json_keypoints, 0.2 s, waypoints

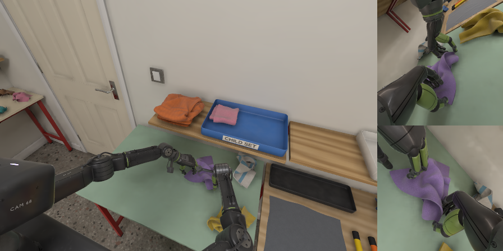R 599 -241 28, -24 -4 -97, 95 17 -24, 27, tips 16 24 124, 21 67 125, 4 66 125, -13 66 122, -27 67 109. L 608 -88 47, 3 -6 -100, -47 88 -7, 33, tips 15 -23 124, 21 -70 125, 4 -71 125, -13 -72 122, -28 -74 109. Base. Camera 65 -306 923, 69 28 -67, 38 -92 0
{"right": {"points": [627.4, -235.3, 144.7, 576.6, -244.7, 33.9, 621.5, -236.5, 22.5], "thumb": [15.5, 24.3, 123.9], "index": [20.7, 67.0, 125.1], "middle": [3.9, 65.6, 125.4], "ring": [-12.7, 66.1, 121.8], "little": [-27.2, 67.1, 108.8]}, "left": {"points": [604.1, -80.6, 166.3, 595.7, -64.5, 44.8, 620.8, -111.1, 48.4], "thumb": [14.6, -22.6, 124.1], "index": [20.8, -70.5, 125.1], "middle": [4.0, -70.8, 125.3], "ring": [-12.9, -71.6, 122.0], "little": [-28.0, -73.6, 109.0]}, "base": [0.0, 0.0, 0.000]}

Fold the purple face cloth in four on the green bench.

{"right": {"points": [627.8, -235.4, 144.6, 582.3, -243.7, 32.4, 616.5, -237.5, 23.8], "thumb": [14.8, 29.5, 123.9], "index": [20.7, 60.6, 125.2], "middle": [3.9, 57.6, 125.4], "ring": [-12.7, 56.6, 121.8], "little": [-27.3, 60.8, 108.8]}, "left": {"points": [603.7, -79.6, 166.3, 595.4, -64.5, 44.6, 621.0, -110.9, 48.7], "thumb": [14.5, -22.5, 124.1], "index": [20.7, -70.5, 125.1], "middle": [4.1, -71.3, 125.3], "ring": [-12.8, -71.6, 121.9], "little": [-27.9, -73.8, 109.0]}, "base": [-0.2, 0.0, 0.000]}
